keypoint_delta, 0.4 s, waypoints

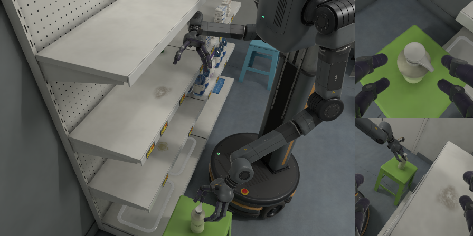R 72 769 1234, -7 50 -86, -93 -35 -13, 151, tips 22 -87 176, 22 87 176, -22 87 176, -22 -87 176. L 116 1177 652, -58 78 -25, -40 0 92, 83, tips 22 52 176, 22 -51 176, -22 -51 176, -22 51 176. Camera 1780, -1 68 73, 100 1 0

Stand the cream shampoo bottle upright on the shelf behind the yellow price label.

R500500500500500500500500500 L476554490505500487494500513t500494500i500508500m500508500r500492500
